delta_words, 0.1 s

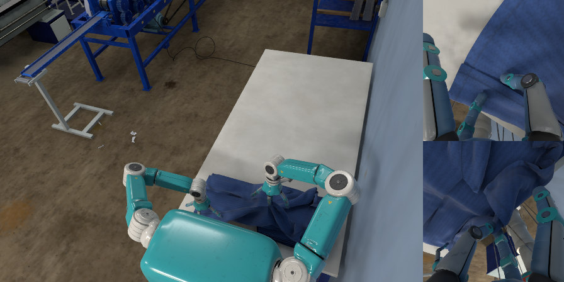R 126 1223 737, -8 98 -16, -40 -18 -90, 0, tips 0 -5 126, 76 0 121, 0 7 128, -83 0 119. L -189 1402 805, 1 100 -1, 39 0 92, 33, tips 0 23 123, 95 0 110, 0 -23 123, -94 0 110. Base. Camera 1425, -8 74 67, 99 11 0

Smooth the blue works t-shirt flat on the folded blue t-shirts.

R right 0t500517490i500500500m500475486r498500498 L down 4 near 1 open 1t500500500i502500499m500501500r497500497 B500500500
